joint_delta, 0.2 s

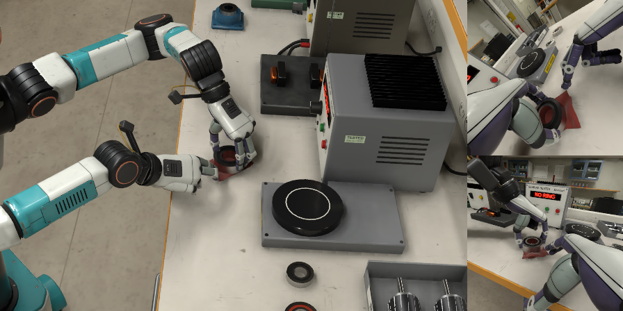R joints 115 0 -85 85 -91 40 -130, 508 319 27, -31 47 -83, 67 72 16, 93, tips 15 -10 122, 24 104 119, 6 105 123, -9 31 78, -18 32 70. L joints -2 91 44 114 82 -79 30, 520 427 25, 0 0 -100, -100 -9 0, 56, tips 16 -12 123, 23 -83 123, 6 -82 123, -8 -29 64, -17 -31 57. Torso joints 135. Camera 1336 -419 1075, -51 54 -67, 69 72 5

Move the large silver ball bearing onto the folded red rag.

Rt500500500i500499500m500500500r500500499l500500501 L501502500499502499500485t503456483i498527496m500524493r500500499l501501501
